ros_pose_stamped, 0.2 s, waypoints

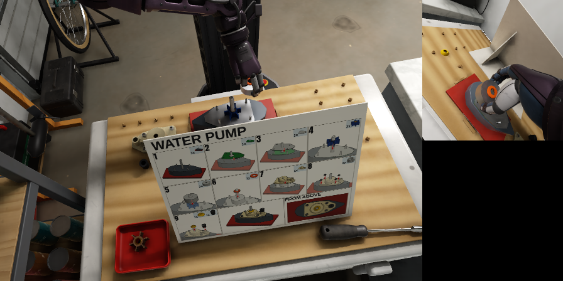R 428 -140 147, 1 0 -100, 100 5 1, 46, tips 12 10 104, 21 68 105, 6 69 105, -8 34 49, -18 33 44. Base. Camera 850 -339 737, -46 7 -88, 35 93 -11
pose: {position: {x: 0.4284, y: -0.1397, z: 0.1469}, orientation: {x: 0.690, y: 0.723, z: 0.003, w: 0.001}}
gripper: {position: 0.0456}
thumb: {thumb_x: 0.0122, thumb_y: 0.0104, thumb_z: 0.1044}
index: {index_x: 0.0207, index_y: 0.0684, index_z: 0.1051}
middle: {middle_x: 0.0057, middle_y: 0.0689, middle_z: 0.1053}
ring: {ring_x: -0.0082, ring_y: 0.0338, ring_z: 0.0488}
little: {little_x: -0.0178, little_y: 0.0332, little_z: 0.0442}
base: {forward: 0.0000, left: 0.0000, turn_left: 0.000}

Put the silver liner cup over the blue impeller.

pose: {position: {x: 0.4369, y: -0.1845, z: 0.1786}, orientation: {x: 0.691, y: 0.723, z: 0.001, w: 0.001}}
gripper: {position: 0.0309}
thumb: {thumb_x: 0.0137, thumb_y: 0.0261, thumb_z: 0.1017}
index: {index_x: 0.0198, index_y: 0.0604, index_z: 0.1044}
middle: {middle_x: 0.0055, middle_y: 0.0614, middle_z: 0.1032}
ring: {ring_x: -0.0082, ring_y: 0.0347, ring_z: 0.0474}
little: {little_x: -0.0178, little_y: 0.0340, little_z: 0.0436}
base: {forward: 0.0000, left: 0.0002, turn_left: 0.000}
